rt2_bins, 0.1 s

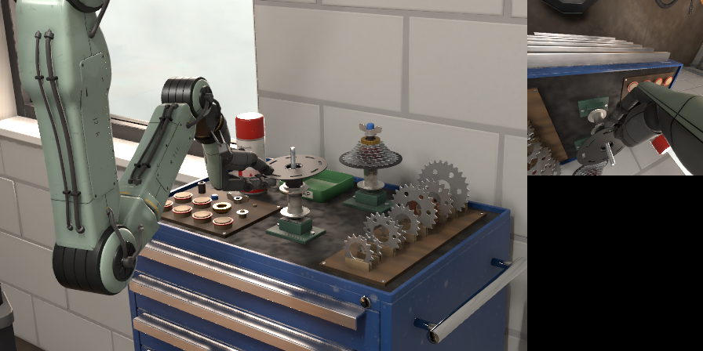R 485 247 128, 93 1 -37, -31 56 -77, 0, tips 8 55 145, 31 58 149, 9 68 153, -14 52 67. Base. Camera -190 -1109 656, 42 85 -33, 89 -46 -5

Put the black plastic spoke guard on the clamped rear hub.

0 128 128 128 128 128 128 255 128 128 128 128 128 128 128 128 128 128 128 128 128 128 128
